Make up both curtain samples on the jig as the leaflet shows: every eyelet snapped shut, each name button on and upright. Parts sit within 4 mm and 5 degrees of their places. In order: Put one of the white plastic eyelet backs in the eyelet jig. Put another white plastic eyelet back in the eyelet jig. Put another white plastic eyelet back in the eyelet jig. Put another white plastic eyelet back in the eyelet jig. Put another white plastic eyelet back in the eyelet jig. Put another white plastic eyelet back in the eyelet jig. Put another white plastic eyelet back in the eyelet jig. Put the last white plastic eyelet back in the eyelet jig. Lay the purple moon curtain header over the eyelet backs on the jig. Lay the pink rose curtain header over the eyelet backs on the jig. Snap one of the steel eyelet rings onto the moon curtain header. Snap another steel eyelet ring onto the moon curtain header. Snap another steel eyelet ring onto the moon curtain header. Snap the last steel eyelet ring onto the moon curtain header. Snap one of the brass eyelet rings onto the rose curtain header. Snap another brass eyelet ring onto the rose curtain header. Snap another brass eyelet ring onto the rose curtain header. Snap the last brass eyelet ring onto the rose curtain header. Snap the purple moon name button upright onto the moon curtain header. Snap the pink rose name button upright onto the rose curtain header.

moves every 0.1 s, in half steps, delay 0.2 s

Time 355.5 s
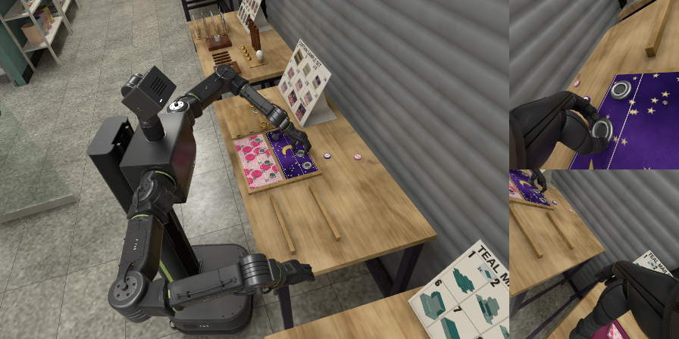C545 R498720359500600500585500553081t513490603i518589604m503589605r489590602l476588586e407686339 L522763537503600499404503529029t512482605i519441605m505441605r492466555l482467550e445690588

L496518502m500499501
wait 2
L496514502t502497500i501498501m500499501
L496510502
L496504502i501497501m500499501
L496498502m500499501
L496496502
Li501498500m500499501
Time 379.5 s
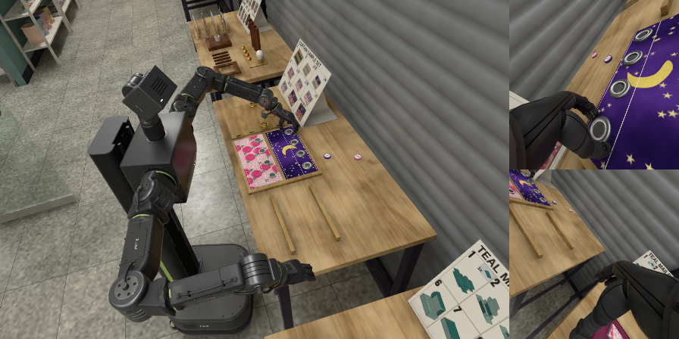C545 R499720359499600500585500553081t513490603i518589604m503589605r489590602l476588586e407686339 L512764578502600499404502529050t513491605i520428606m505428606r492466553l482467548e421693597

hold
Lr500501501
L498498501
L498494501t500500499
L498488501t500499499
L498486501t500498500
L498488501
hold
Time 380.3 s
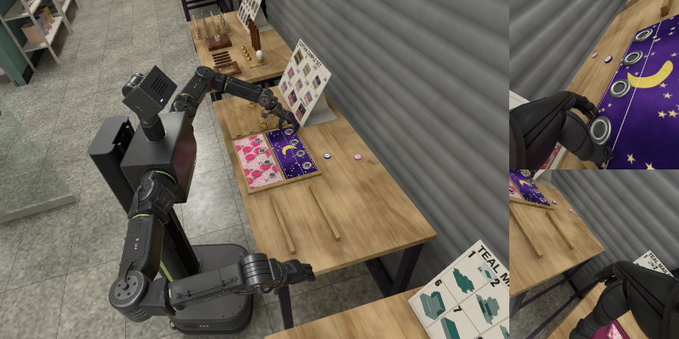C545 R499720359499600500585500553081t513490603i518589604m503589605r489590602l476588586e407686339 L512764578502600499404502529055t512495604i520428606m505428606r492467556l482467550e421693597

Lt500499500
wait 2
L500498500t500499500m500501500
L502498499t500493500i500506500m500507499
L504500498t500488500i500511500m500512499
L502502499t500489500i500511500m500511500
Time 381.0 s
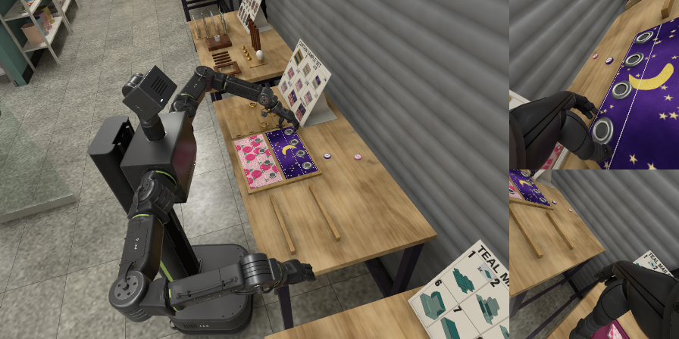C545 R499720359499600500585500553081t513490603i518589604m503589605r489590602l476588586e407686339 L512763578502600499404502529053t513493604i520428606m505428606r492467556l482467550e420692597

L500506500t500491499i499504499m500504499r500500499
L498508501t500501500i500502500m500501500r500499500
L497508499t500500499i500502500m500501500
L497510499t501486497i499510498m500509498r500500499l500500499
L497514499t503472490i498516495m500515494r500500497l500500498
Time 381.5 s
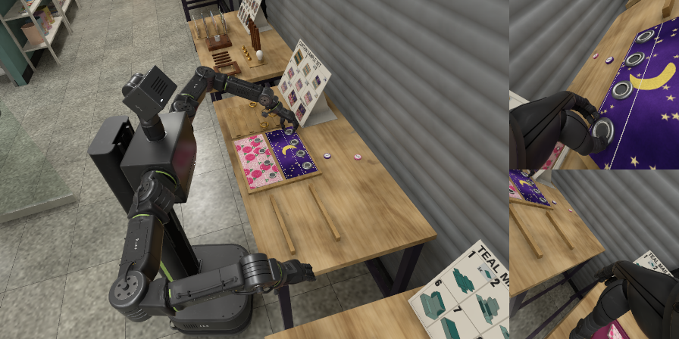C545 R499720359499600500585500553081t513490603i518589604m503589605r489590602l476588586e407686339 L513763578502600499404503529030t513481604i520439605m505439605r492466555l482467550e421693597

L500516500t504467487i498516495m499516494
L502516499t500509503i501492502m500493503r500500501l500500501
Lt498521507
Li502486505m501487505
Lt499517504i502485504m501488504
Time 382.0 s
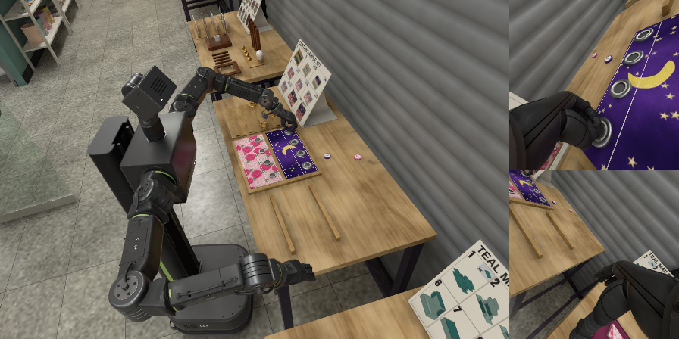C545 R499720359499600500585500553081t513490603i518589604m503589605r489590602l476588586e407686339 L513765578502600499404503529000t514462599i518454601m505453601r492466553l482467548e422693597

Lt499515503i502484504m501488504
Lt499517503i502482504m501487504
L500506500t499519503i502480503m501485504
L500502500t499520503i503480503m500486504
L501496502t499521502i503478502m500486504
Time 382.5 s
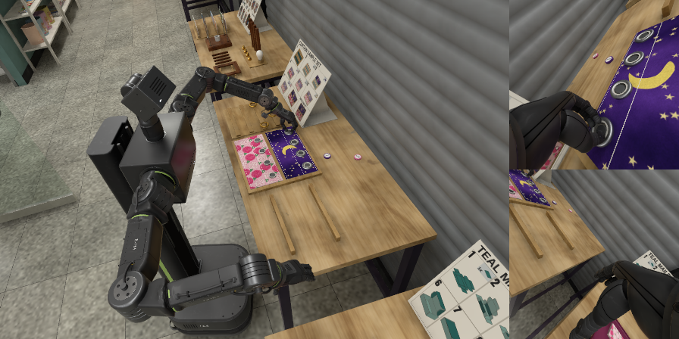C545 R498720359500600500585500553081t513490603i518589604m503589605r489590602l476588586e407686339 L513764578503600499404503528012t513472603i519449604m505446603r492466555l482467550e421693597

L499492503t500519501i501491500m500496501
L493492504t500518501i499507500m500506499
Li498511500m500508499
Lt500502500m500506498
Lt500490499m500503499
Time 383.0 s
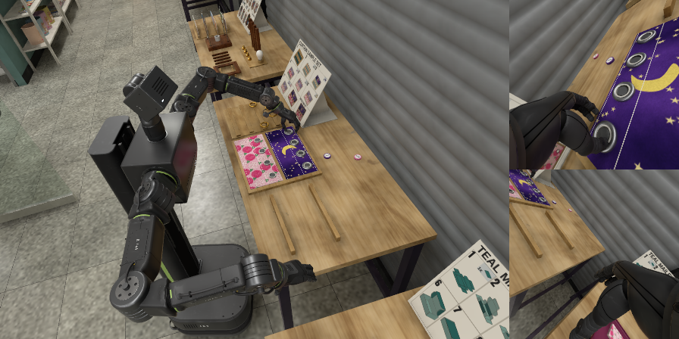C545 R499720359499600500585500553081t513490603i518589604m503589605r489590602l476588586e407686339 L514763578502600499404502529042t512487605i521432606m506435607r492466555l482467550e421693597

Lt500488499i500502499
Lt500491499
hold
L498496501t500502500i500495500m500495500
L495484507t500509500i500489500m500490500
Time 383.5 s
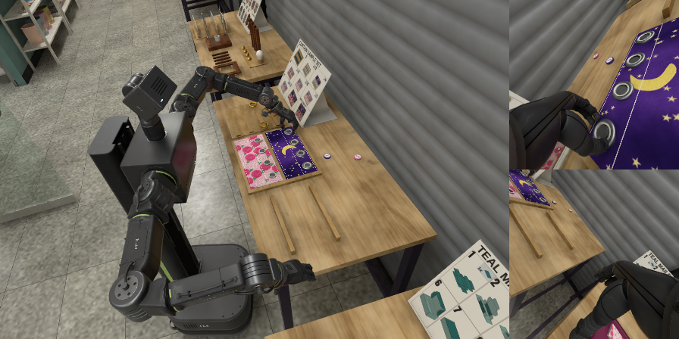C545 R499720359499600500585500553081t513490603i518589604m503589605r489590602l476588586e407686339 L513763578502600499404502529029t512483604i520441605m505441605r492466555l482467550e421693597

L490474516500498500500t500512500i500487500m500488500
L475476539500496500500
L458486563500492500500i500496500
L441496585500490500500
L431500601500488500500m500499500
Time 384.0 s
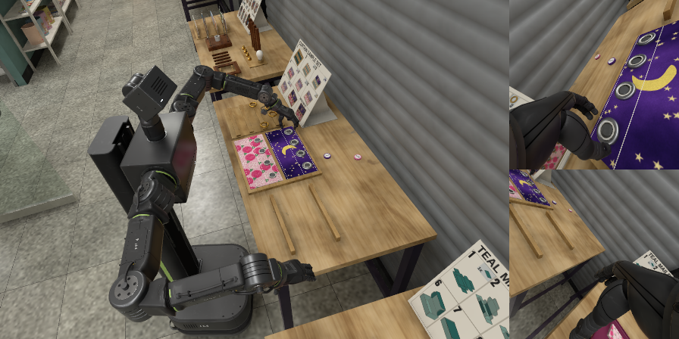C545 R499720359499600500585500553081t513490603i518589604m503589605r489590602l476588586e407686339 L511760581502600499404502528051t512492604i520428605m506429605r492466555l482467550e419691597

L429498609500486500500
L429498613500486500500
L427498614500486500500
L425498615501486502500
L425498615501486502500
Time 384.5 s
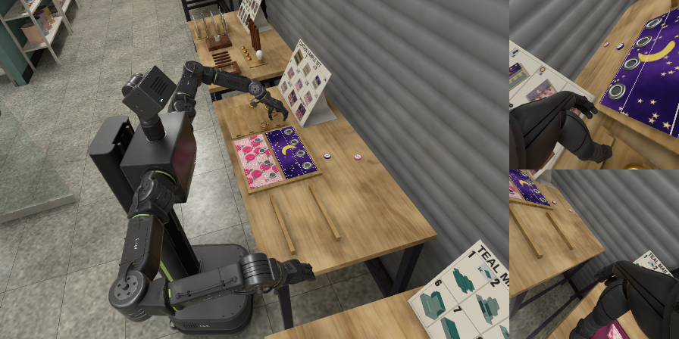C545 R499720359499600500585500553081t513490603i518589604m503589605r489590602l476588586e407686339 L498759603502600499402503519054t512494604i520427605m506427605r492466555l482467550e407684598

L425496615500486500500
L425498615500486500500
L426498617502486499500
L425498615502486499500
L425498610502486499500
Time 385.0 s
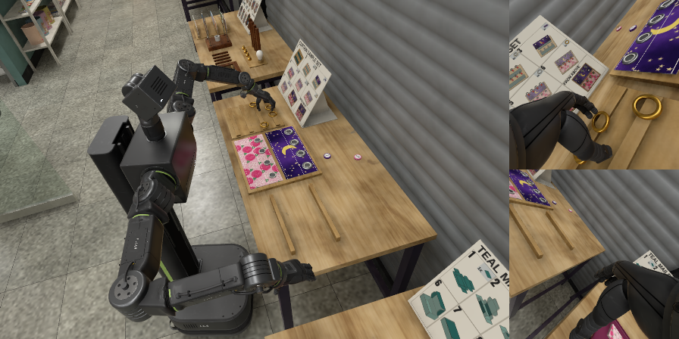C545 R499720359499600500585500553081t513490603i518589604m503589605r489590602l476588586e407686339 L483759626502600499400502509054t512494604i520427605m506427605r492466555l482467550e401683598

L432500598501486502500
L442506582501490502500e510524502
L462518554501492502500
L478530528
L490534512
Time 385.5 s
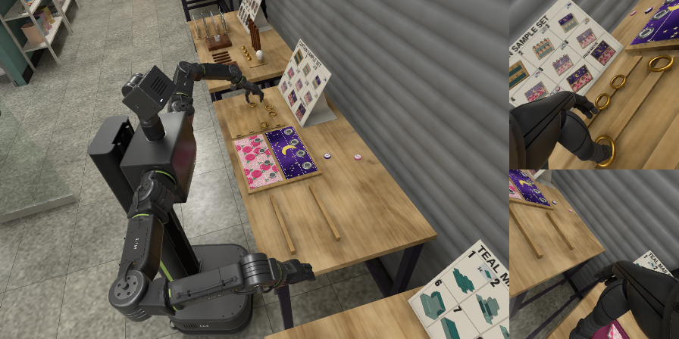C545 R499720359499600500585500553081t513490603i518589604m503589605r489590602l476588586e407686339 L470759645502600499400502501054t512494604i520427605m506427605r492466555l482467550e401686598

L496530502e509518500
Re498492501 L497526499502500499500
L497520499e506512499
Re497488499 L497514499
L500512500e504512500
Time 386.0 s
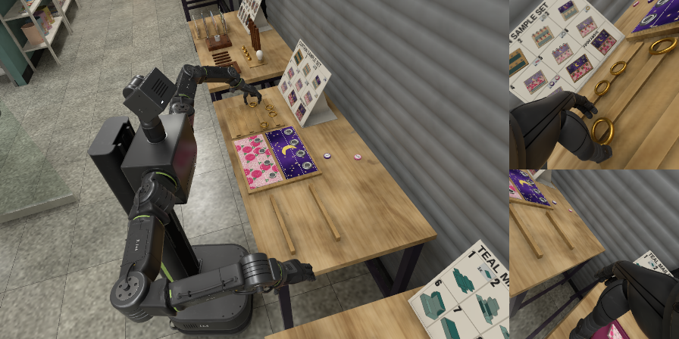C545 R499720359499600500585500553081t513490603i518589604m503589605r489590602l476588586e407687339 L468765649502600499400502499054t512494604i520427605m506427605r492466555l482467550e404690598

Re500494500 L500506500
Le500508500
L497500499
hold
hold
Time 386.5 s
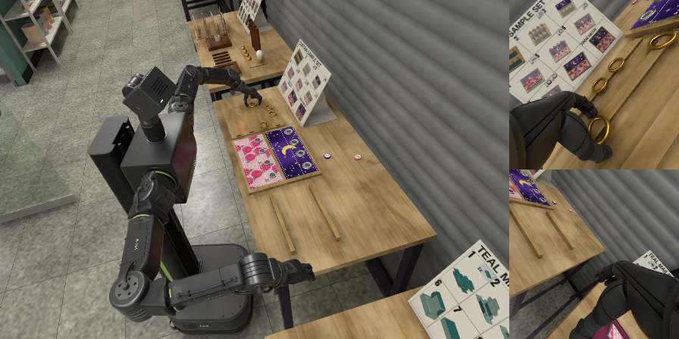C545 R499720359499600500585500553081t513490603i518589604m503589605r489590602l476588586e407686339 L468768649502600500400502499054t512494604i520427605m506427605r492466555l482467550e406690598

hold
Lt500496500i500503500m500503500
Lt500494500i500506500m500505500
Lm500505500
Lt500498500i500501500m500501500
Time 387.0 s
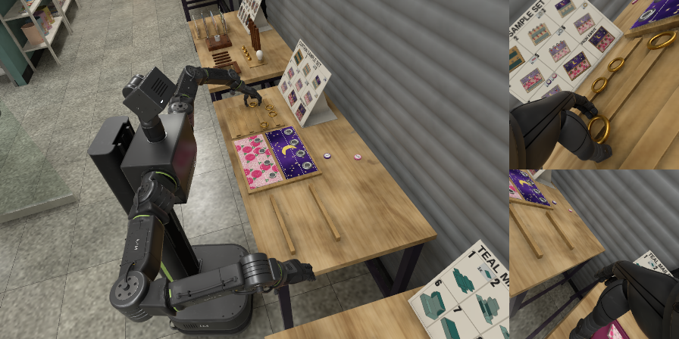C545 R499720359499600500585500553081t513490603i518589604m503589605r489590602l476588586e407686339 L468768649502600500400502499051t512492604i520429605m505429605r492466555l482467550e405691598

Lt500497500i500501500m500501500r500500499l500500499
Lt500499500r500500501l501500500
Lt500498500i500502500m500502500r500500499l500500499
Lt500498500
Li500502500m500502500r500500498l500500498
Lt500497500
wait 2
L498496501
L497492499i500502500
L499486498
L499480498
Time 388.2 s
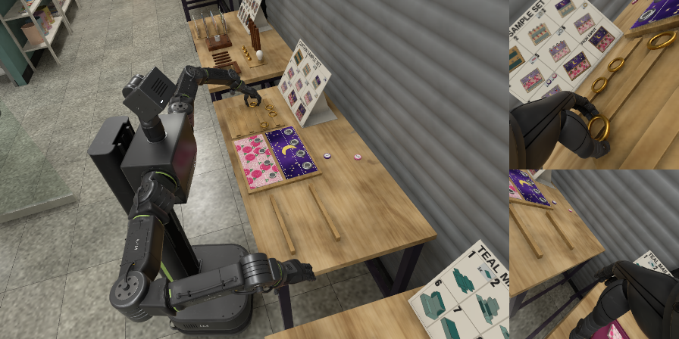C545 R499720359499600500585500553081t513490603i518589604m503589605r489590602l476588586e407686339 L468768649502600500400502499042t512488604i520433605m505433605r492466553l482467548e405691598

L501472497
L499466494
L499468471500502500500e461488497
L499472445500506500500
L503482416500510500500
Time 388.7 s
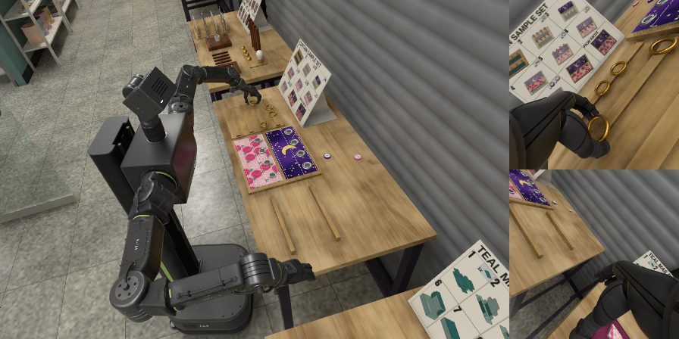C545 R499720359499600500585500553081t513490603i518589604m503589605r489590602l476588586e407686339 L468764649502600500400502499042t512488604i520434605m505433605r492466553l482467548e403690598

L505488397500512500500
L507496387499512498500
L507498383497512499500
L508498380497514499500
L508498380497514499500
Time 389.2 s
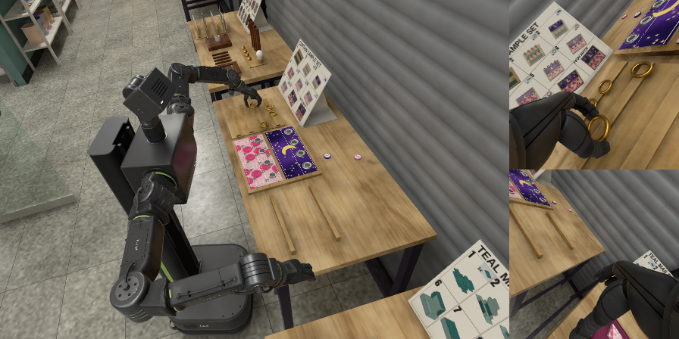C545 R499720359499600500585500553081t513490603i518589604m503589605r489590602l476588586e407687339 L469761633502600500400502505042t512488604i520434605m505433605r492466553l482467548e392685597

L508496380499514498500
L506496381498512501500
L504498382498512501500
L505500384498514501500
L505500384497514499500
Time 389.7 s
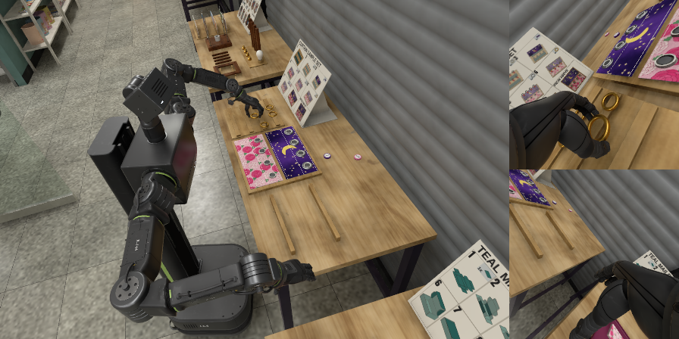C545 R499720359499600500585500553081t513490603i518589604m503589605r489590602l476588586e407687339 L471760609502600500401502514042t512488604i520434605m505433605r492466553l482467548e388677595

L507498387497514499500t501497500
L507498401
L504500418498508501500e560446495
L503500429498508501500e543470497
L503500434497508499500
